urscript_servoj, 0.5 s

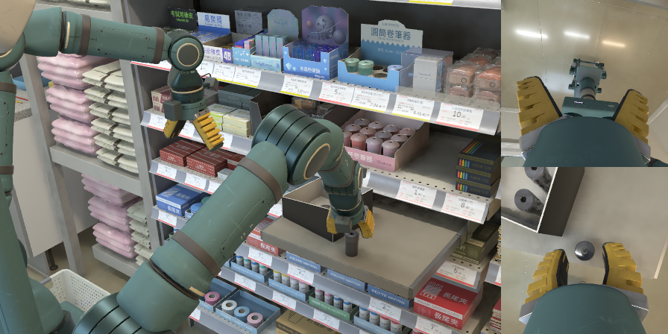R joints 0 50 1 85 -29 23 2, 713 -140 75, 43 15 -89, 33 -94 0, 50. L joints -21 17 -1 99 -20 72 27, 494 107 312, 0 0 -100, 0 -100 0, 87. Torso joints 180. Camera -276 -734 796, 67 60 -44, 64 -77 -7
servoj([-0.0045, 0.8641, 0.0237, 1.4762, -0.5071, 0.3968, 0.0266]) # right
rq_move(108) # right
servoj([-0.3610, 0.3012, -0.0126, 1.7254, -0.3421, 1.2564, 0.4788]) # left
rq_move(1) # left
set_torso([0.180])

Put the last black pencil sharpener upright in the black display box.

servoj([0.0044, 0.9461, 0.0100, 1.4329, -0.5126, 0.3425, 0.0282]) # right
rq_move(184) # right
servoj([-0.3608, 0.3004, -0.0126, 1.7261, -0.3417, 1.2565, 0.4783]) # left
